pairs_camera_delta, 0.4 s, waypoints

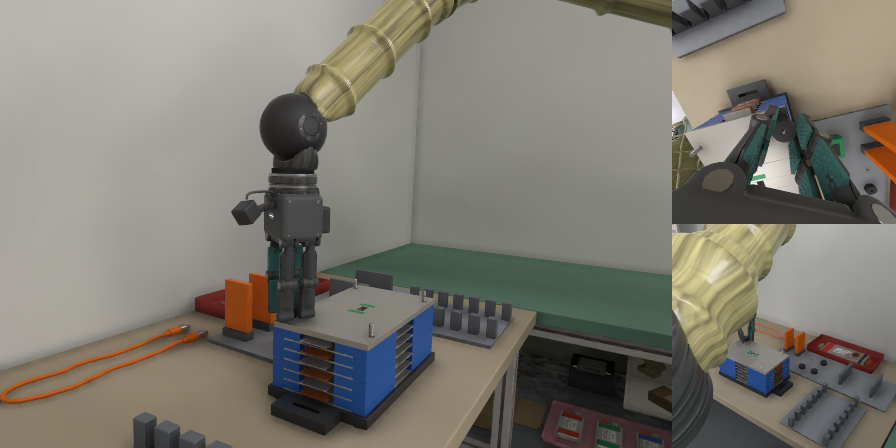R -61 105 613, -3 99 12, -44 -12 89, 25. Base. Camera 1130, 3 -99 -13

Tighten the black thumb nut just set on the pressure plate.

position x=+0 y=-1 z=+1 rotation rx=-0.6 ry=+26.5 rz=+3.6 grip=-6 | base forward=+0 left=+0 turn_left=+0.0
